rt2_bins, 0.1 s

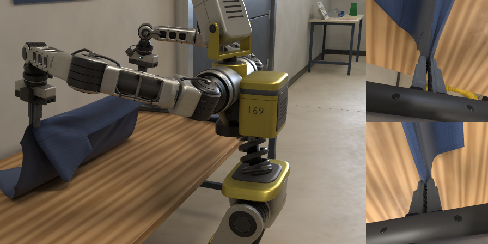R 528 -339 1062, 14 -1 -99, 99 -3 14, 3. L 546 289 1062, 15 -1 -99, -99 3 -15, 5. Base. Camera -386 1328 1457, 38 -88 -29, -92 -40 -1

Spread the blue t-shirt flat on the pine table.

0 125 128 124 128 128 128 255 124 128 124 128 128 128 247 128 128 128
